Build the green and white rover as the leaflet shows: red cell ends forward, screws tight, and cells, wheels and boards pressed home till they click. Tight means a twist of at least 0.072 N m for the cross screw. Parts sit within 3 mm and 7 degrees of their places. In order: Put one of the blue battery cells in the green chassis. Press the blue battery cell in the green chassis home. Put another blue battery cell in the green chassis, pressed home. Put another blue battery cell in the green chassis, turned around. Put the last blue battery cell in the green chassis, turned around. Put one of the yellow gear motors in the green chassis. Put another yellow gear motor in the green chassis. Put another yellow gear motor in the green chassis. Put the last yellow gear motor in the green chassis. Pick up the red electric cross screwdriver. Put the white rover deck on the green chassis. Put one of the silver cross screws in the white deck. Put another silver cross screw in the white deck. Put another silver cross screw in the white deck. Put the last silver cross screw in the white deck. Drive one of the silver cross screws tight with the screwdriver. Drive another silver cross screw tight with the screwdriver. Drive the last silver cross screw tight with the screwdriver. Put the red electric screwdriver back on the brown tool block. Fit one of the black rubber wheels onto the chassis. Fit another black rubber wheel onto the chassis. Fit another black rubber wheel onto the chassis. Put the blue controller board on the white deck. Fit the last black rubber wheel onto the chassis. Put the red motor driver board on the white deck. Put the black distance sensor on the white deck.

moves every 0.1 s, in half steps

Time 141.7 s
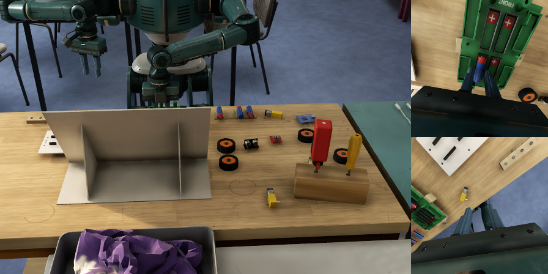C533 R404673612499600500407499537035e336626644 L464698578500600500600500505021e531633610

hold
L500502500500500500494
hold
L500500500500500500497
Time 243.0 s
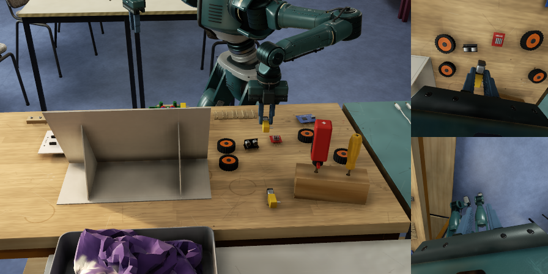C533 R430665698500600500450500587030e415633769 L541685554501600500600499495018e605623594

L402500537500496502500
L402500536502496502500
L402498536500494500500
L404498536500494500500
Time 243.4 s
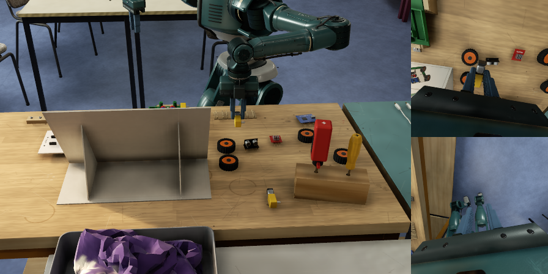C533 R430665698500600500450500587030e415633769 L521685562501600500600499499018e593627582

L404500540
L406498540500496502500
L406498540500496500500
L404498540502496500500
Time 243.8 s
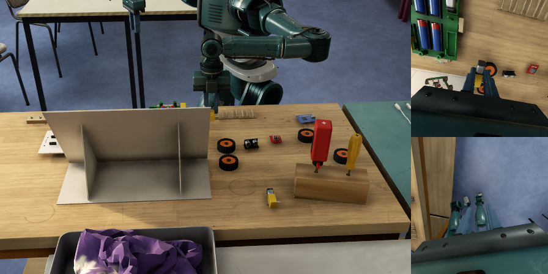C533 R430665698500600500450500587030e415633769 L501685570500600500600500502018e576632573

L404502538500496500500
L417512532500496502500e416514479
L437522525500496502500
L463532512
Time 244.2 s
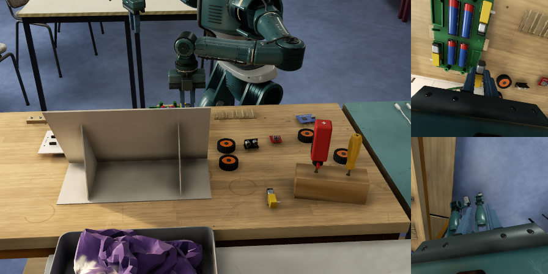C533 R430665698500600500450500587030e415633769 L483687577500600500600500505018e558636568

L487540504
L498536500
L500522500
L500510500
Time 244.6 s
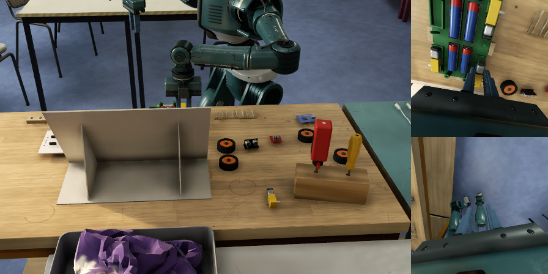C533 R430665698500600500450500587030e415633768 L481694578500600500600500505018e556638568

hold
hold
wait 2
L498502500
L498506498
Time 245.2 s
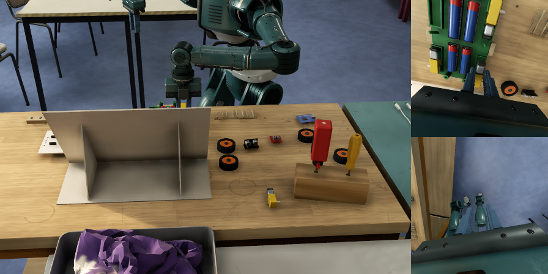C533 R430665698500600500450500587030e415633769 L481694577500600500600500505018e556638568

L498512498
L500514498
L500514498
L500514498
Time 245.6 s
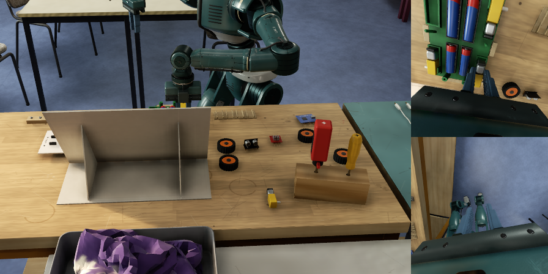C533 R430665698500600500450500587030e415633769 L481697577500600500600500505018e556639568

L500514500
L500514500
L500512500
L500514500
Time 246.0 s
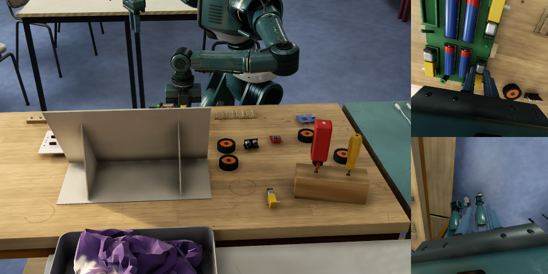C533 R430665698500600500450500587030e415633769 L481699577500600500600500505018e556639568

hold
hold
hold
hold
hold
L500504498
L500504500
L500504502
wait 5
L500506502
hold
hold
L500504502
L500502502
hold
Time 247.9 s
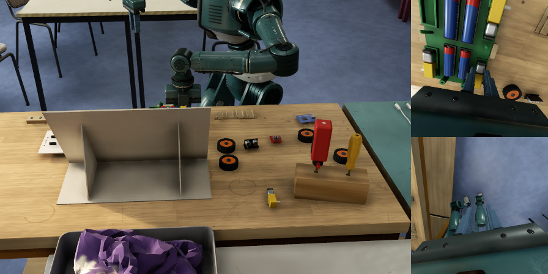C533 R430665698500600500450500587030e415633769 L481700578500600500600500505018e556640568

L500500502
hold
L500500502500502500515
L500500500500500500509
hold
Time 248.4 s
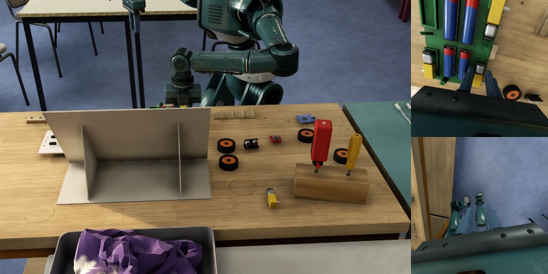C533 R430665698500600500450500587030e415633769 L481700578500600500600500505027e556640568

L500500500500500500500
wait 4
L500492500
L500484500
L502472498
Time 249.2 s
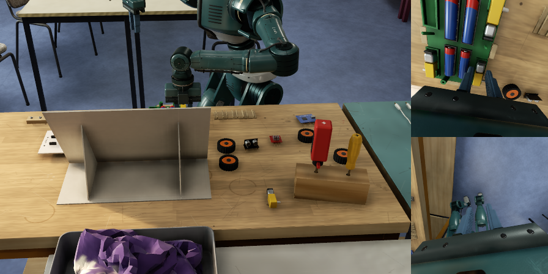C533 R430665698500600500450500587030e415633769 L481698578500600500600500505027e556639568

L509464497
L523458494
L540456493
L562458483
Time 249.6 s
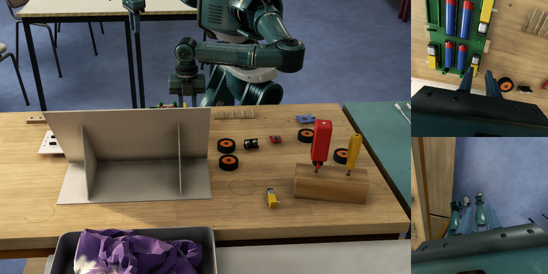C533 R430665698500600500450500587030e415633769 L486690577500600500600500505027e561636568

L576466471498500500500
L584482460496500499500
L589494457496500499500
L587504456496500499500
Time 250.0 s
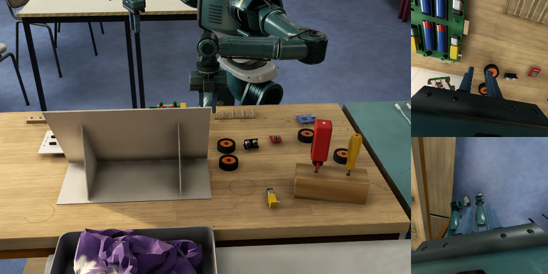C533 R430665698500600500450500587030e415633769 L503685569500600498600500505027e578632574

L587506455496500499500
L585508454496500499500
L584508452496500499500
L580508447494500499500
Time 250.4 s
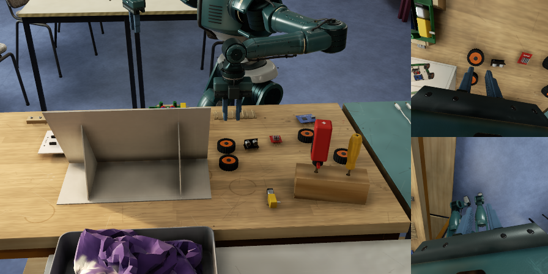C533 R430665698500600500450500587030e415633769 L521686560500600495600501505027e593627583

L576508440494500499500
L569510429494498499500
L558512423494498499504
L546514415492500499500e498506498
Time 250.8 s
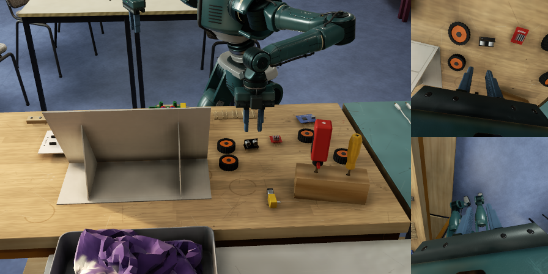C533 R430665698500600500450500587030e415633769 L535688546500600491600500505031e600624588

L532516410492500499500
L519514406492500499500
L515516401492500499500
L512514400492500499500
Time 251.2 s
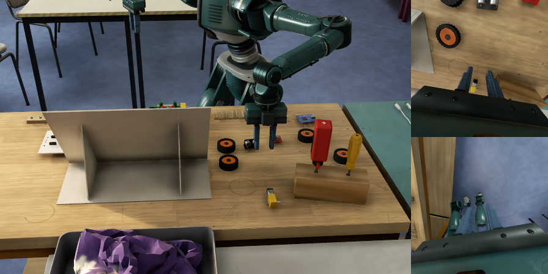C533 R430665698500600500450500587030e415633769 L541692526501599486600500505031e595626584

L509514404492500499503
L505516403492500501500
L505520405492500501496
L503530425
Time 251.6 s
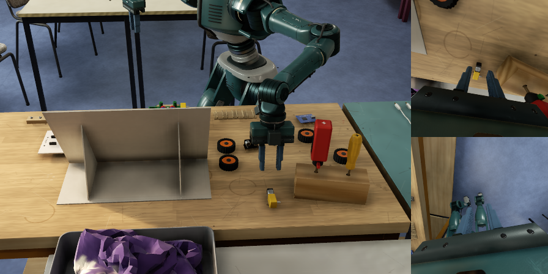C533 R430665698500600500450500587030e415633769 L543695506501598482600500505032e585630577

L500540445496498499500
L497538469
L497528485
L499514494
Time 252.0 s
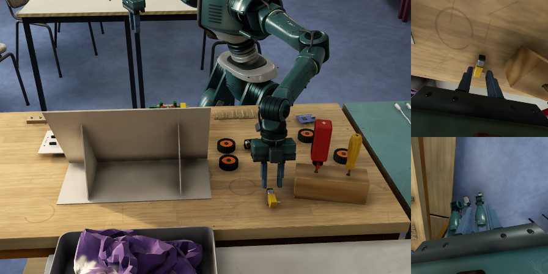C533 R430665698500600500450500587030e415633769 L543703498502598480600500506030e578633574

hold
hold
hold
hold
L500506500
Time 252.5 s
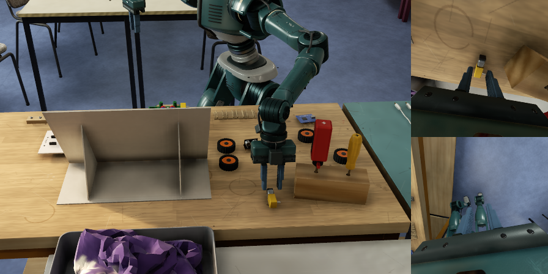C533 R430665698500600500450500587030e415633769 L543703497501598480600500506030e578634573

L500510500
L500514500500502500500
L500518500
L500520500
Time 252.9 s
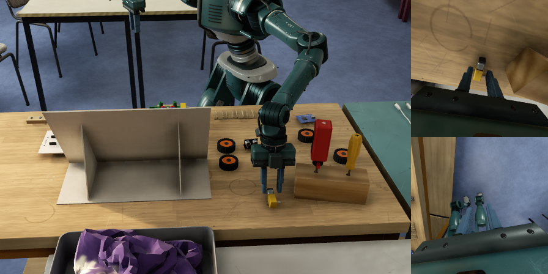C533 R430665698500600500450500587030e415633769 L543707498501598480600500505030e577634573

L500520498498500500500
L500516498
L500512498
hold
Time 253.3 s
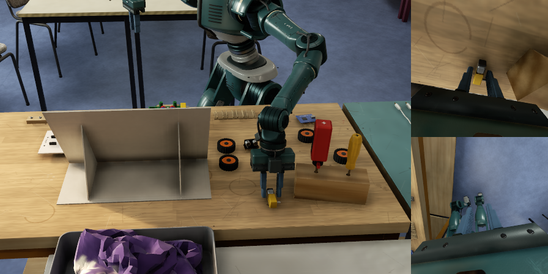C533 R430665698500600500450500587030e415633769 L543710497501598479600500505030e576635573

L500502500
hold
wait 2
L500500500500500500493
hold
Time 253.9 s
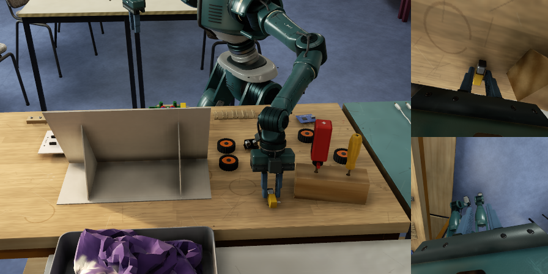C533 R430665698500600500450500587030e415633769 L543710497501598479600500505023e576635573

L500500500500500500493
hold
L500500500500500500493
hold
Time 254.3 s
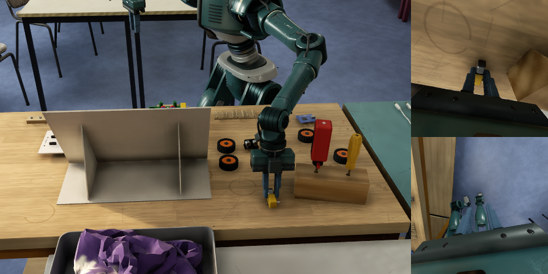C533 R430665698500600500450500587030e415633769 L543710497501598479600500505018e576635573

L500500500500500500493
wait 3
L500492500
L500482500
L502468502
L501458506
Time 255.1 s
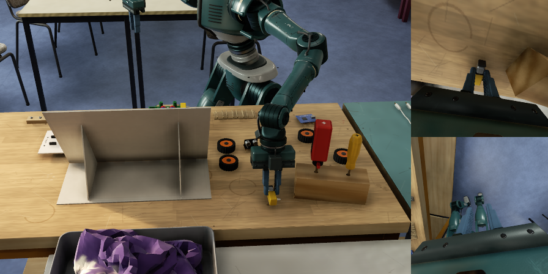C533 R430665698500600500450500587030e415633769 L543706497501598479600500505018e577634573

L497450518500498500500
L490446531500496500500
L487444552502492500500
L482444570502490500500
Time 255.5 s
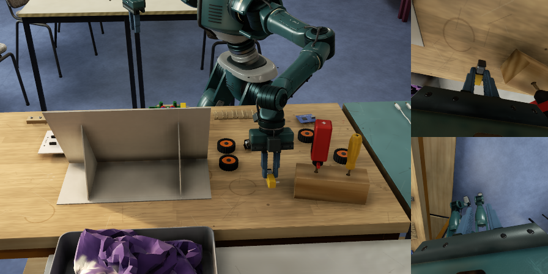C533 R430665698500600500450500587030e415633769 L541695504502598479600500508018e584630576

L481450582502486500500
L481458586502480500500e540490525
L481470584502472500500
L481480582502466500500
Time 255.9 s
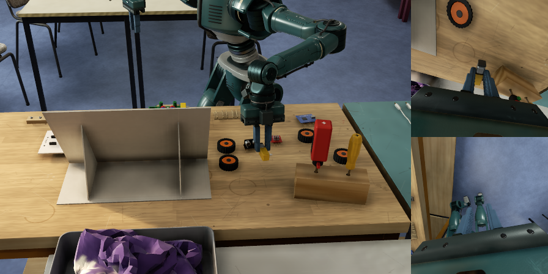C533 R430665698500600500450500587030e415633769 L537686521505598479598500522018e592628582

L481488584502462500500
L482492588502462500500
L482494590502460500500
L480492590502460500500
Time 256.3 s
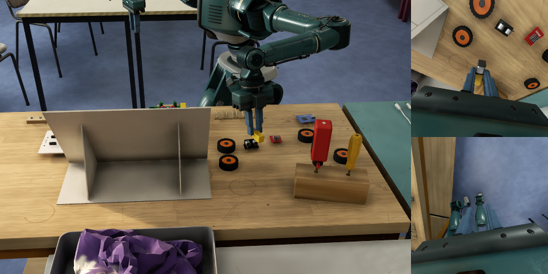C533 R430665698500600500450500587030e415633768 L534684539510598482588500548018e595626584

L473492585502462500500
L468494578502462500500
L469496562500462500500
L471498548500462500500
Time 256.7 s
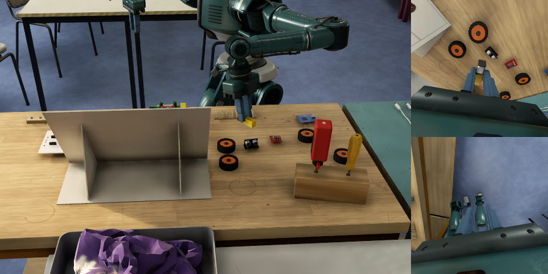C533 R430665698500600500450500587030e415633768 L528682555514598485571501570018e593626583

L471500538502462500500
L467500535502462500500
L466500533500462500500
L464500532500462500500
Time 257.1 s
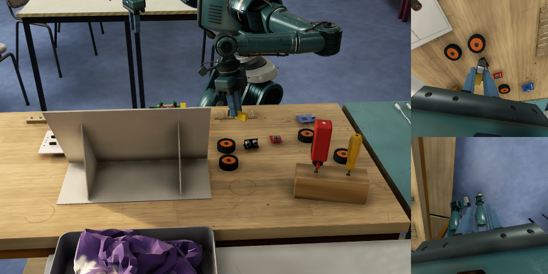C533 R430665698500600500450500587030e415633768 L522682562518598490549500587018e587629578

L462500532500462500500
L460500530502462500500
L460502530502462500500e457506480
L460502530500462500500e456506482
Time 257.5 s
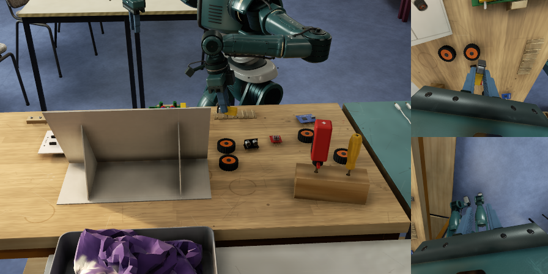C533 R430665698500600500450500587030e415633769 L514682569520598496524500597018e578632573

L462502530500462500500e458506482
L461500528500462500500e458508484
L461498528500462500500
L463500526500464500500
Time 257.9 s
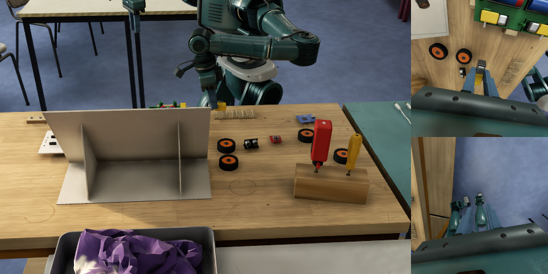C533 R430665698500600500450500587030e415632769 L505682575521598501496500600018e569633570

L477502516500478500500
hold
hold
hold
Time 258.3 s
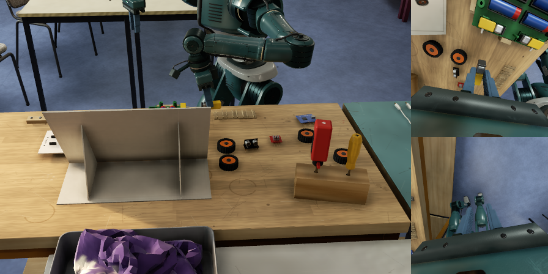C533 R430665698500600500450500587030e415632769 L503682577520598503486500599018e566634569

L484498511500484500500
L467498525500468500500
L456498529500462500500
L457500527500462500500
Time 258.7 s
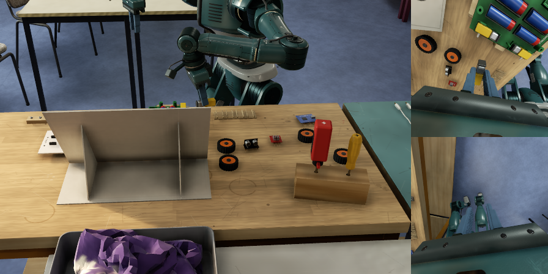C533 R430665698500600500450500587030e415632769 L497682581520598507468500595018e560635568

L457500523500462500500
L458500521500462500500e462500495
L457500523500462502500
L457502523500462502500
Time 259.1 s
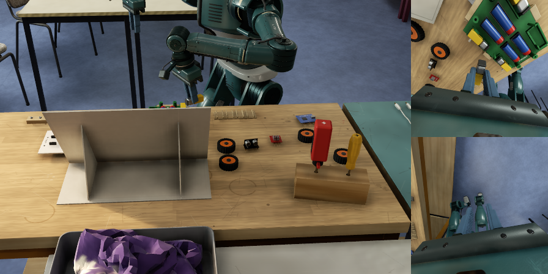C533 R430665698500600500450500587030e415632769 L488682586517598512443500582018e552636567

L458502521500462500500
L456502519500462500500
L454502518500462500500
L454504518500462500500
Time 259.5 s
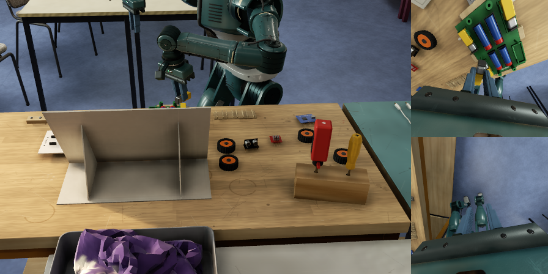C533 R430665698500600500450500587030e415632769 L479682590513598516423500564018e545637567

L456504521500462500500
L456502521500464500500
L454500520500462500500
L454500518500462502500
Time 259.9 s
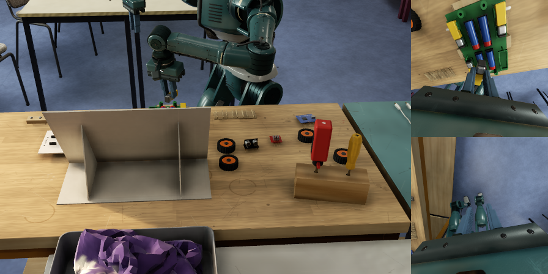C533 R430665698500600500450500587030e415632769 L469683594509598519408500540018e537639568

L456502517500462502500
L458504517500462500500
L458504519500462500500e471498505
L458506519500464500500
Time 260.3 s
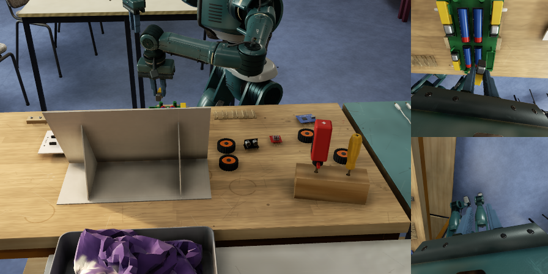C533 R430665698500600500450500587030e415632769 L460684598503598520401500513018e531639569

L463514514500470500500
L470526511500476500500
L484536507500486500500
L493540505
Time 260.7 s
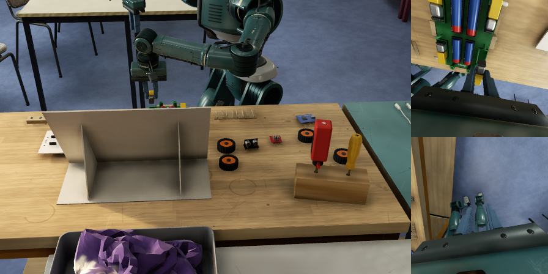C533 R430665698500600500450500587030e415633769 L454689601499598521400500496018e526641570

L500534502
L500524500
hold
L500504500
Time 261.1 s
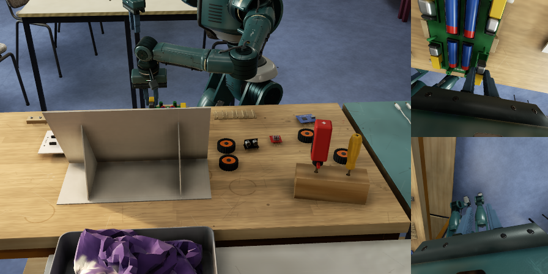C533 R430665698500600500450500587030e415633769 L454694601499598521400500496018e527643571

hold
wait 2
L498500498500498500500
L498504498
L498508498
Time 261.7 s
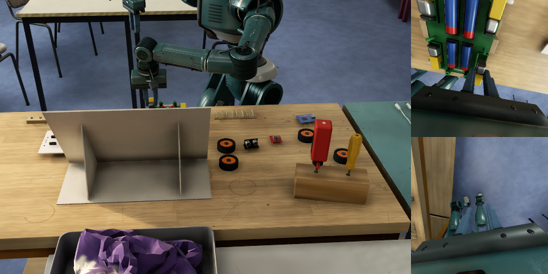C533 R430665698500600500450500587030e415633769 L454695601499598521400500495018e527644571

L498510498
L499510496
L500512498
L500512498
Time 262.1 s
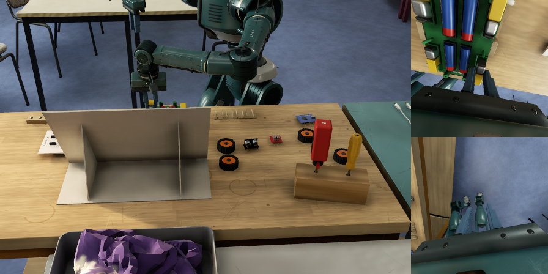C533 R430665698500600500450500587030e415633769 L453697600499598521400500495018e527644571

L500512500
L500512500
L500512502
L500510500
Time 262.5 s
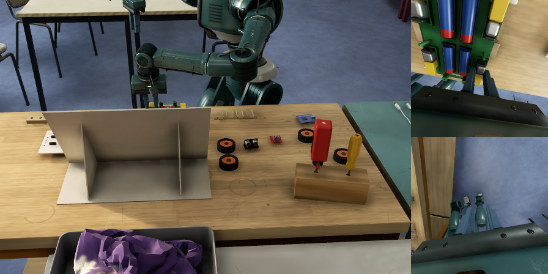C533 R430665698500600500450500587030e415633769 L454699600499598521400500495018e527645571

L498508500
hold
hold
hold
L498500500500500502514
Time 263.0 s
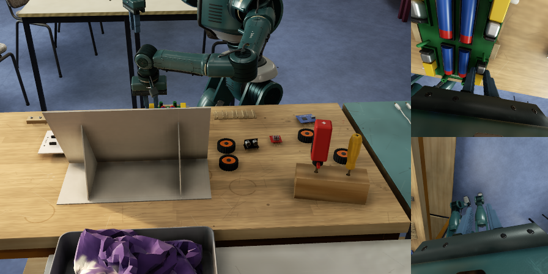C533 R430665698500600500450500587030e415633769 L454700600499598521400500495018e527646571

L498500500500500502509
hold
hold
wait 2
L502494500
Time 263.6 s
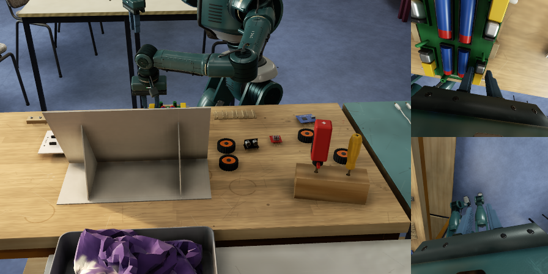C533 R430665698500600500450500587030e415633769 L453700600499598520400500495027e527646571

L502484500
L502470500
L504460499
L513448498
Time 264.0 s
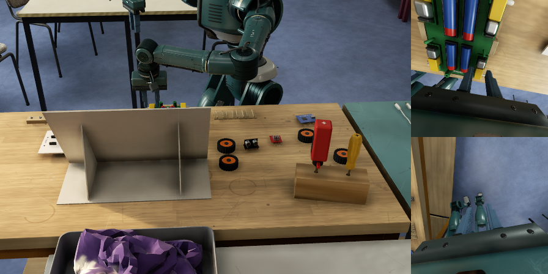C533 R430665698500600500450500587030e415633769 L454694600498598520400499495027e527644570

L525440494
L545436486
L561438474498502500500
L571446466494504499500
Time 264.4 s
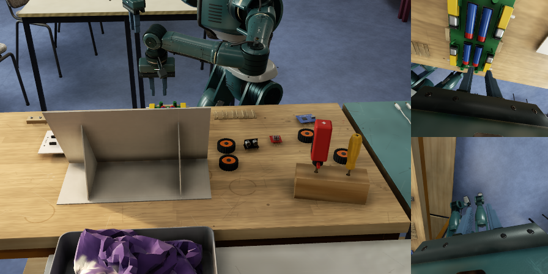C533 R430665698500600500450500587030e415633769 L462682597498598520400499495027e535639568

L578452461492504499500
L581458457492504499500
L583458454494504499500
L581460453494504499500
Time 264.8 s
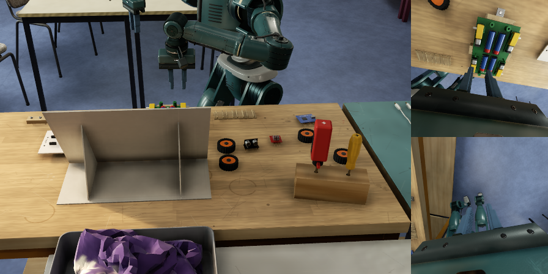C533 R430665698500600500450500587030e415633769 L479672588499599514400499498027e552634567

L579462453492504499500
L581460453492506499500
L581460455494506499500
L581462453494504499500
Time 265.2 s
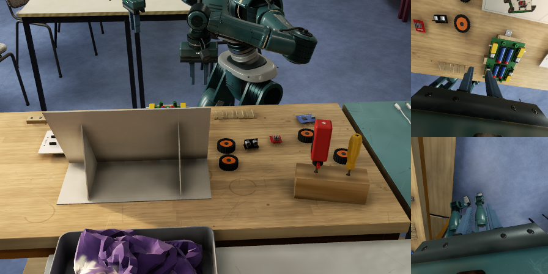C533 R430665698500600500450500587030e415633769 L496664579499600509400499502027e568630570

L582462452492504499500
L582462450492504499500
L580464449492504499500
L578470447492504499500
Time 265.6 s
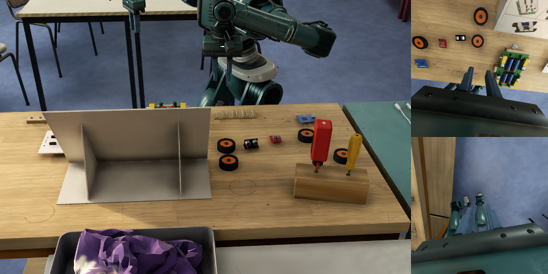C533 R430665698500600500450500587030e415633769 L514656568500600504400500505027e583628576

L579472443492504501504e550502529
L578478437494504499500
L575484434498504500505
L571488431500504500500
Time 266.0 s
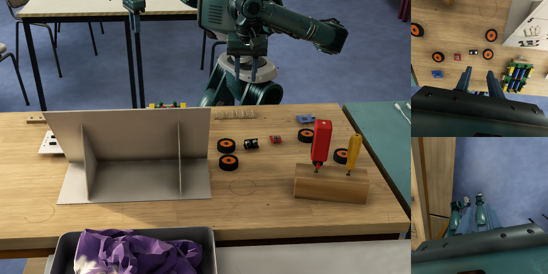C533 R430665698500600500450500587030e415633769 L530651556499600500400499508035e592628582

L573490432498504500505
L571494429
L568496427500502498504e509488508
L565496422500502498500
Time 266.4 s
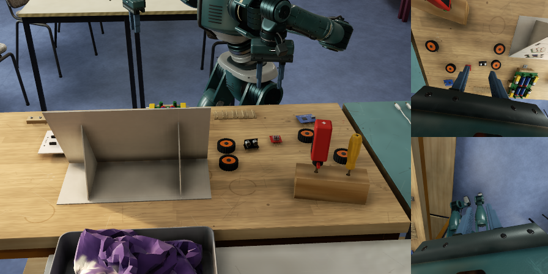C533 R430665698500600500450500587030e415633769 L545649541500600501401499510044e596627585

L561498421498504500504
L561500421498504500500
L562502424498504500505
L562500424e473494483
